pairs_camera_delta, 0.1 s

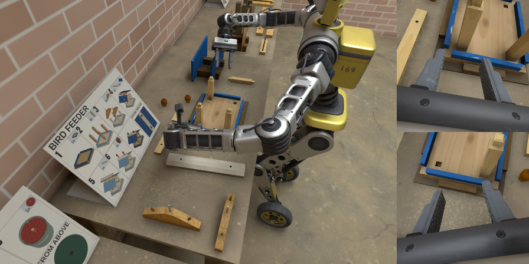R 117 -312 1187, -4 100 1, -98 -4 -18, 52. L -25 -26 967, 24 -22 94, 96 20 -20, 48. Base. Camera 794, 0 -69 -72

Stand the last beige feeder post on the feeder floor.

R: position x=+25 y=-8 z=+12 rotation rx=+7.0 ry=-9.8 rz=-5.2 | L: position x=+0 y=+2 z=-1 rotation rx=-0.1 ry=+0.1 rz=+0.0 | base forward=+0 left=+0 turn_left=+0.0
